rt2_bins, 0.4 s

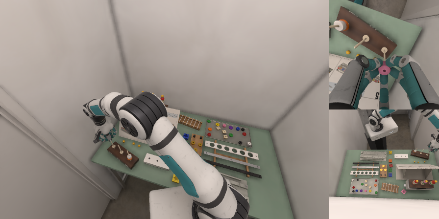R 516 451 170, 0 0 -100, 88 47 0, 20, tips 0 -18 146, 18 -6 146, 11 15 146, -11 14 146, -16 -6 146. Base. Camera 22 179 877, 69 -10 -72, -14 -99 0

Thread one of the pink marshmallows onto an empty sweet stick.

0 128 128 123 128 128 128 247 128 128 128 128 128 128 128 128 128 128 128 128 128 128 128 128 128 128
